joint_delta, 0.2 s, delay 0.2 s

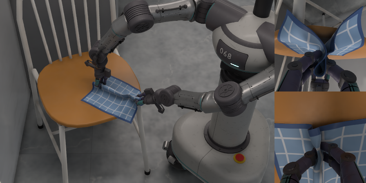R joints 103 22 -27 78 -135 32 -82, 312 -403 483, 2 0 -100, -97 -25 -2, 0, tips 0 -4 97, 8 4 98, -8 4 97. L joints 63 -20 66 56 60 14 107, 276 -248 495, 14 -78 -62, 99 16 2, 0, tips 0 4 98, 8 -3 98, -8 -2 98. Torso joints 24. Camera 1103 512 1730, -51 -46 -73, -69 72 2

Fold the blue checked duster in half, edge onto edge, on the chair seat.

R597499478537512516495500t500515492i500488494m500490495 L591513519541537538484500t500482490i500515492m500514493
